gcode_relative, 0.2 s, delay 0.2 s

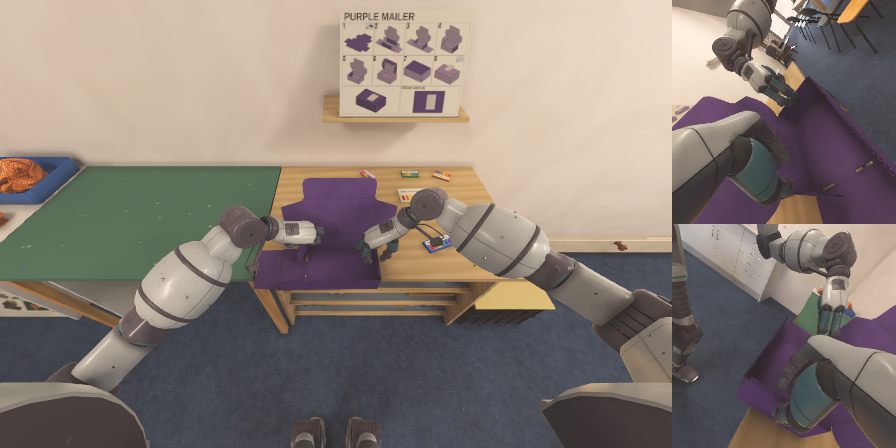R 508 -130 892, -1 0 -100, -4 100 0, 24, tips 21 34 153, 30 78 154, 6 77 154. L 554 99 921, 45 -3 -89, -15 98 -11, 23, tips 21 -36 153, 29 -80 155, 6 -80 155. Base. Head 0 50. Camera 106 0 1543, 64 0 -77, 0 -100 0

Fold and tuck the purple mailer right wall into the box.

T1 G91 G1 X-0.1 Y0.1 Z10.1 A0.0 B0.0 C0.0 S18.6
T1 M100 (thumb) 0.0 1.4 0.0
T2 G91 G1 X0.0 Y0.0 Z0.0 A0.0 B0.0 C0.0 S22.8
